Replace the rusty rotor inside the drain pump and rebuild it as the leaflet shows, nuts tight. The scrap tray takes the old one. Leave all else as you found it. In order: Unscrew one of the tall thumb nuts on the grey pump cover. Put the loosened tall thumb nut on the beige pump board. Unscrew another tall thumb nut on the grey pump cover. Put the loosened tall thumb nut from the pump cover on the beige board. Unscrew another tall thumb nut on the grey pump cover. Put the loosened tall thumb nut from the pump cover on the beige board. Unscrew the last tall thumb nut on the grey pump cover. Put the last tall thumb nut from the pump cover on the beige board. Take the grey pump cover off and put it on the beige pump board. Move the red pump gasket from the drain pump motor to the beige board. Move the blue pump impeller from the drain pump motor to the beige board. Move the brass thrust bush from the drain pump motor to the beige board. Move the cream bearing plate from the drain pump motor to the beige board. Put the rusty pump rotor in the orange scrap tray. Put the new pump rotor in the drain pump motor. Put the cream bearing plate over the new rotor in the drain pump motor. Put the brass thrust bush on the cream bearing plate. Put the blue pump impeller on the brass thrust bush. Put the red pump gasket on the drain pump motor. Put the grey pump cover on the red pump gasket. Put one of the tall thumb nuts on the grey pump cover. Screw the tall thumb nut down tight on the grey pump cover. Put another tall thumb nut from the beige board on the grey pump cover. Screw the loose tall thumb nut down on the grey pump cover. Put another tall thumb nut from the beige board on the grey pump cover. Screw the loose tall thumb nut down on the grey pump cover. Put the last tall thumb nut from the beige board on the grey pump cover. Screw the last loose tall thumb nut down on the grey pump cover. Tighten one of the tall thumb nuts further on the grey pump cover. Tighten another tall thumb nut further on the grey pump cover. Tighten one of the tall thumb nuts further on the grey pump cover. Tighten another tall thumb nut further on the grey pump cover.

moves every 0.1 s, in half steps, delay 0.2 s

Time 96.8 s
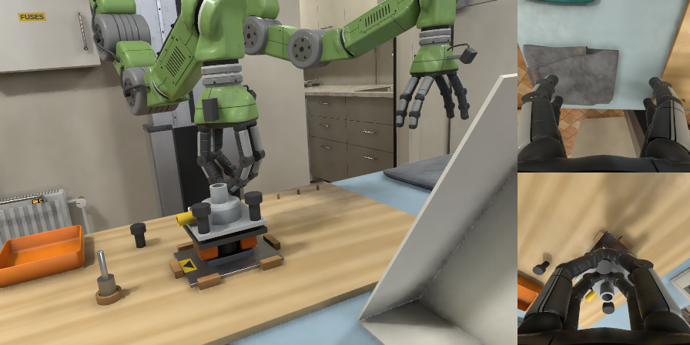C514 R485539398500600500598500479000t519497645i518506646m482504645r482495645e442502457 L591531459500600500408500460126t518574647i518426647m482426647r482574647e534487508

R497498502500386500500
R497498502500386500500
R497498502500386500500
R498498501500386500500
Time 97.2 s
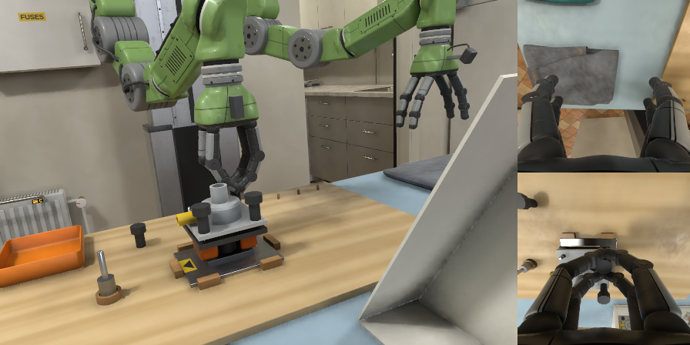C514 R485539398500600500579500562000t519497645i518506646m482504645r482495645e442500457 L591531459500600500408500460126t518574647i518426647m482426647r482574647e534487508

R497498502500386500500
R497498502500386500500
R497498502500384500500
R497498502499384498500
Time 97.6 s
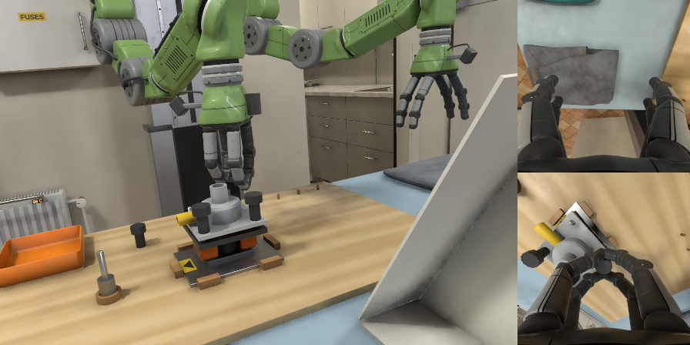C514 R485539398499600500504500600000t519497645i518506646m482504645r482495645e441497458 L591531459500600500408500460126t518574647i518426647m482426647r482574647e534487508

R497498502499386498500
R497498502500386500500
R497498502500386500500
R498498501500386500500
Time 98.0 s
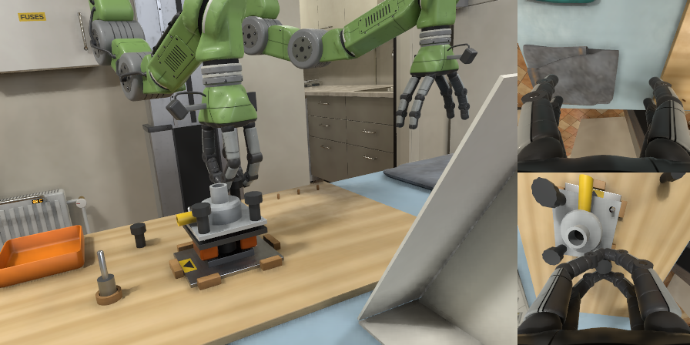C514 R485539398500600500425500566000t519497645i518506646m482504645r482495645e441494459 L591531459500600500408500460126t518574647i518426647m482426647r482574647e534487508

R498498501500386500500
R498498501500386500500
R498498501499386498500
R498498501499386498500
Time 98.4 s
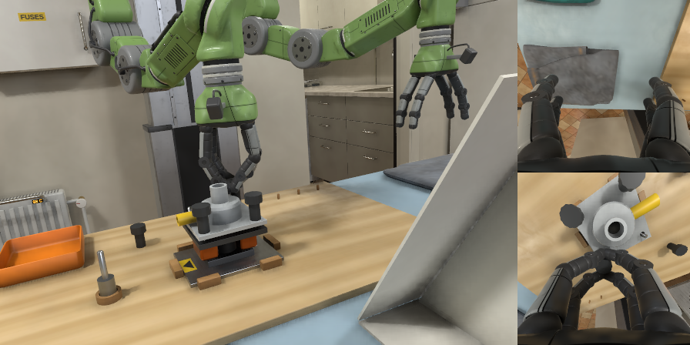C514 R485539398500600500401500486000t519497645i518506646m482504645r482495645e441490459 L591531459500600500408500460126t518574647i518426647m482426647r482574647e534487508

R498498501500386500500
R498498501500400500500
R498500501500444500500
R498500501500482500500
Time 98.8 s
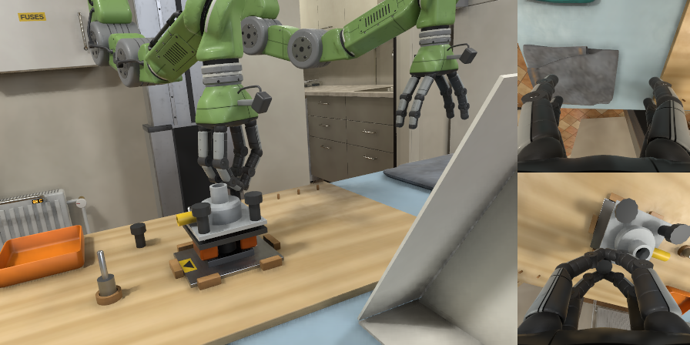C514 R485539398500600500443500418000t519497645i518506646m482504645r482495645e440487460 L590531459500600500408500460126t518574647i518426647m482426647r482574647e534487508

hold
Ri500455462m500457463r500544463
R498498501500504500500t499529479i500457466m500460467r500541467
R498498501500510500500t499518488i500469480m500472481r500529481
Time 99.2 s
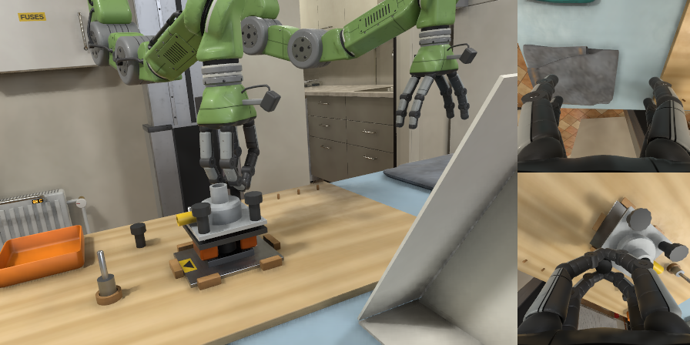C514 R485539398500600500450500413000t519497645i518506646m482504645r482495645e440487460 L591530459500600500408500460126t518574647i518426647m482426647r482574647e534487508

R497496502500528500500t499501498i500492495m500494496r500507496
R498492504500568500500t500491501i500506500m500508501r500493501
R500490503500602500500t500491501i500508501m500508501r500492501
R498488501500614500500m500507501
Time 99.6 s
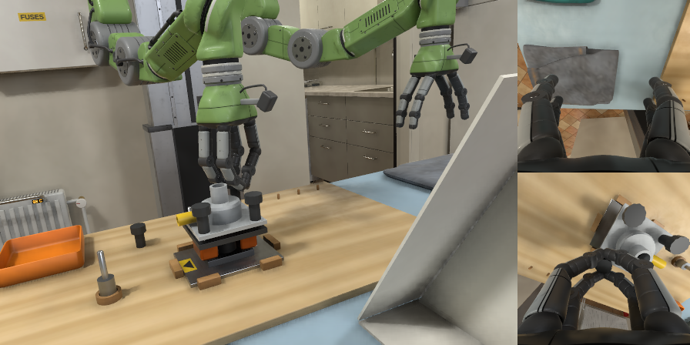C514 R485538398500600500429500430000t518493646i518506645m482506645r482494645e440488460 L591531459500600500408500460126t518574647i518426647m482426647r482574647e534487508

R497490502500616500500
R497494502499616498500
R497498500500616500500
R497500500500618500500
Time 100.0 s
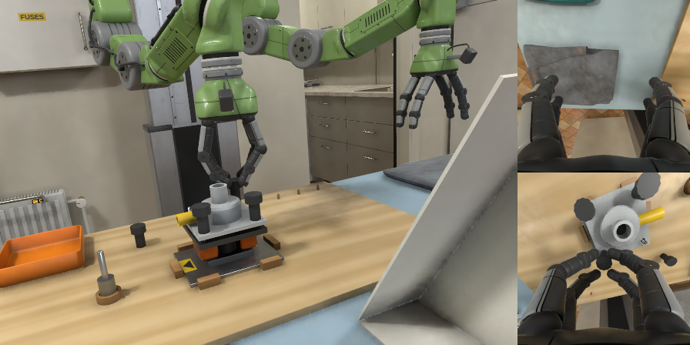C514 R485536398500600500402500521011t518487646i518513647m482513647r482487646e440491459 L591530459500600500408500460126t518574647i518426647m482426647r482574647e534487508

R498500501500618500500
R498498501500616500500
R498498501500616500500
R497498502500618500500
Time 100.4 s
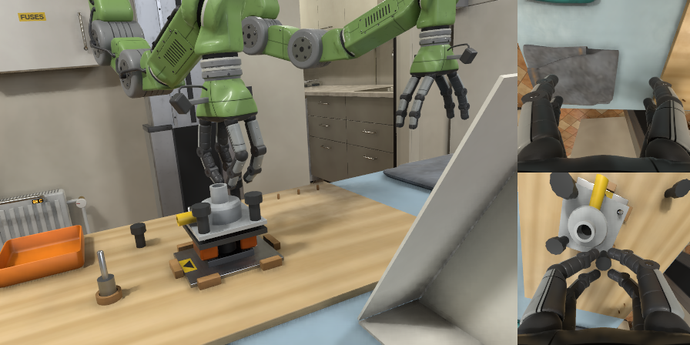C514 R485536398500600500445500584011t518487646i518513647m482513647r482487646e441494458 L591531459500600500408500460126t518574647i518426647m482426647r482574647e534487508

R498498504500618500500
R498500501500616500500
R498500501500616500500
R498498501500616500500
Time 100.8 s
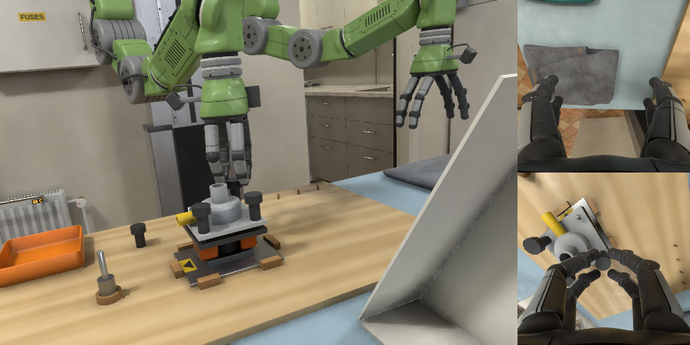C514 R485536398500600499531501595011t518487646i518513647m482513647r482487646e442497458 L591530459500600500408500460126t518574647i518426647m482426647r482574647e534487508

R498498501500616500500
R497498500500618500500
R498500501502618499500
R498498501502616499500
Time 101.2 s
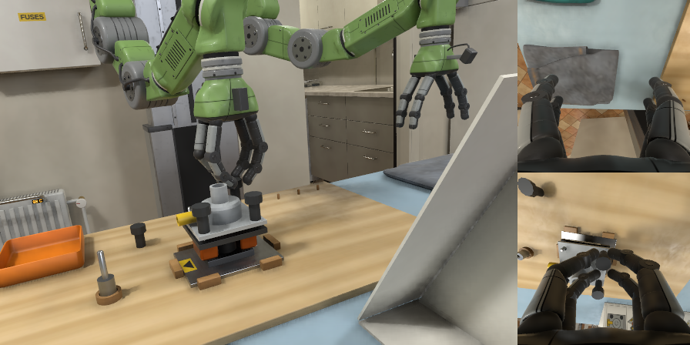C514 R485536398499600500597501525011t518487646i518513647m482513647r482487646e442500457 L591531459500600500408500460126t518574647i518426647m482426647r482574647e534487508

R497498502500616500500
R497498502500616500500
R497500502500616500500
R497504500500616500500
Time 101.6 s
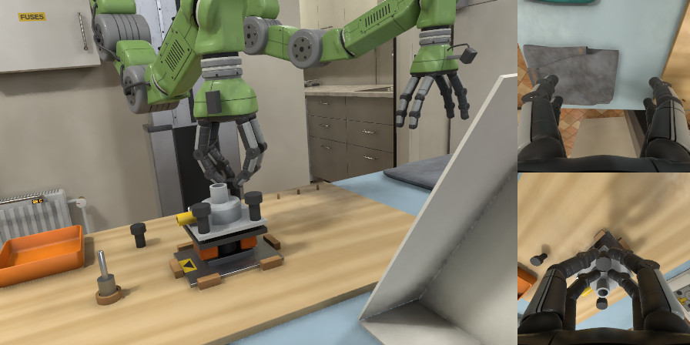C514 R485536398500600501586501450011t518487646i518513647m482513647r482487646e443502456 L591531459500600500408500460126t518574647i518426647m482426647r482574647e534487508

R497508502500616500500
R498508501500616500500
R498506501499602498500
R497502502499558498500
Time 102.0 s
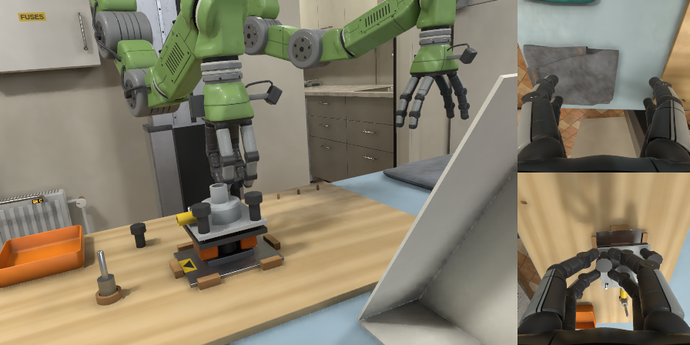C514 R486538398500600501506501400011t518487646i518513647m482512646r482487646e443503456 L591531459500600500408500460126t518574647i518426647m482426647r482574647e534487508

R496500501500518500500
hold
R497498502
Rt500504500i500496500m500497500r500504500
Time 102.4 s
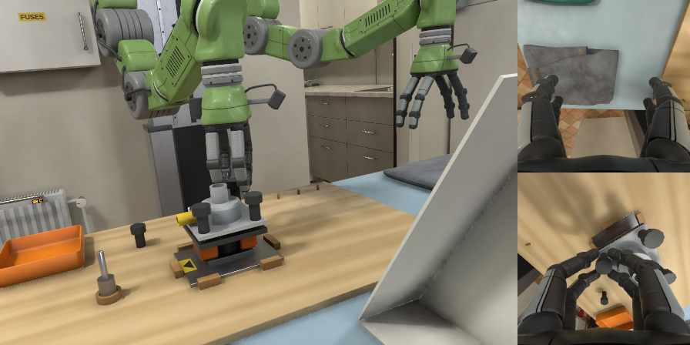C514 R485539398500600501489501401011t518487646i518513647m482513646r482487646e443504456 L591531459500600500408500460126t518574647i518426647m482426647r482574647e534487508

Rt500505500i500495500m500496500r500505500
Ri500495500m500495500
Rt500505500i500495500m500495500r500505500
Rt500505500i500495500m500495500r500505500
Rt500502500i500497499m500497499r500503499
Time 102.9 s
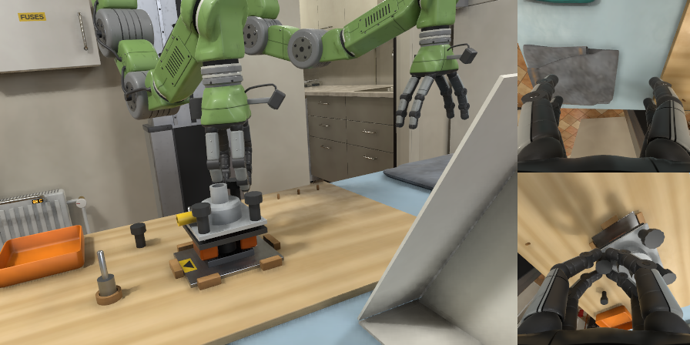C514 R485539398500600501490501401002t518491646i518509647m482509646r482491647e443504456 L591531459500600500408500460126t518574647i518426647m482426647r482574647e534487508

Rt500516491i500476486m500477487r500523487
Rt500528481i500460470m500460471r500539471
R498498501500494500500t500534474i500453459m500454460r500545460
R498496501500474500500t500533476i500454461r500544462
R497496502500448500500t500532477i500455462m500456463
